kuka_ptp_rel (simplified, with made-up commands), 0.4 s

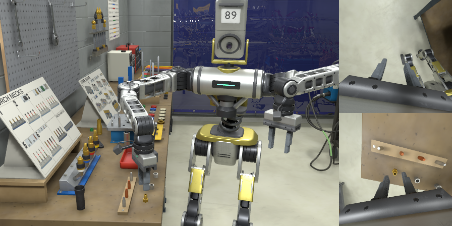R joints 86 31 -94 67 -91 83 85, 557 -203 66, 0 -1 -100, -75 -66 0, 34. L joints 126 54 -121 119 -72 80 30, 375 223 183, 0 0 -100, -46 -89 0, 47. Torso joints 378. Base. Camera 1493 156 618, -92 -27 -29, -28 96 1

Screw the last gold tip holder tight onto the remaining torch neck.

R: PTP_REL {A1 -1.34, A2 -0.23, A3 -0.18, A4 -0.05, A5 -0.49, A6 -1.62, A7 -2.85}
